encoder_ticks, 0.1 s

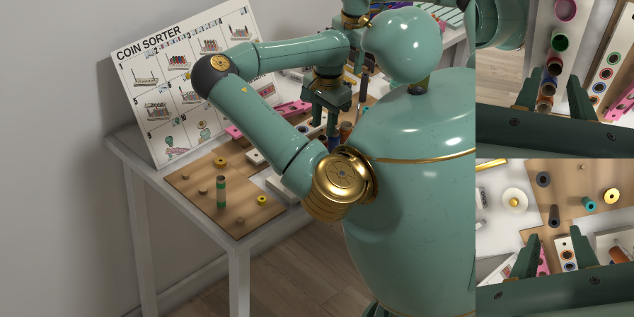R joints 122 48 -92 110 -116 117 113, 498 -215 140, 0 0 -100, -100 0 0, 40. L joints 128 14 -93 118 140 -99 43, 371 3 130, 0 1 -100, 100 0 0, 34. Torso joints 184. Base. Camera -605 1068 1241, 59 -49 -64, -64 -77 0
3433,2597,999,3302,727,3382,3334,40,3509,2203,985,3395,3645,926,2538,34,184,0,0,2048

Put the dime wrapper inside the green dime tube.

3433,2597,999,3302,727,3382,3334,40,3519,2203,990,3388,3661,920,2535,34,184,0,0,2048
